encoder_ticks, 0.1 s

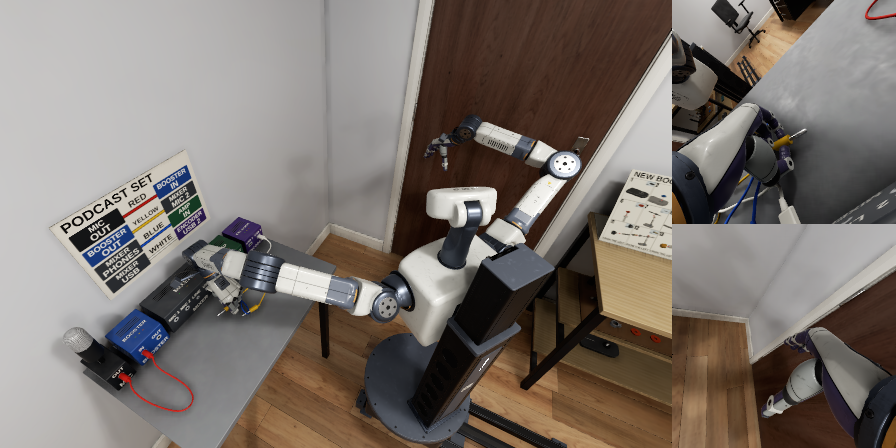R joints -10 127 30 102 112 -64 31, 517 -340 232, 0 0 -100, 100 0 0, 96, tips 15 -12 123, 21 106 124, 4 106 125, -13 107 122, -28 104 102. L joints -34 125 -9 65 -39 103 -1, 356 620 8, 0 0 -100, 89 45 0, 1, tips 17 -35 106, 19 -58 107, 7 -44 65, -9 -41 57, -21 -41 53. Torso joints 429. Base. Camera -331 564 939, 66 -33 -68, -45 -89 0
1932,3498,2392,3205,3320,1320,2397,96,15,-12,123,21,106,124,4,106,125,-13,107,122,-28,104,102,1658,3475,1942,2793,1601,3219,2036,1,17,-35,106,19,-58,107,7,-44,65,-9,-41,57,-21,-41,53,429,0,0,2048

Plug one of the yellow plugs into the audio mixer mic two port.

1933,3498,2391,3205,3319,1320,2398,96,15,-12,123,21,106,124,4,106,125,-13,107,122,-28,104,102,1691,3482,1929,2812,1542,3225,1955,0,19,-51,96,22,-41,97,7,-45,63,-10,-42,56,-21,-41,51,429,0,0,2048
